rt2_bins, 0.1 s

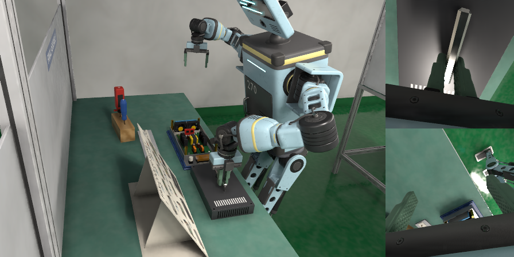R 239 -459 281, 0 0 -100, -94 34 0, 103. L 356 307 67, 1 0 -100, -100 2 -1, 14. Base. Camera 792 1216 806, -28 -84 -46, -96 29 6

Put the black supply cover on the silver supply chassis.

0 128 128 128 128 128 128 15 128 128 131 128 128 128 255 128 128 128
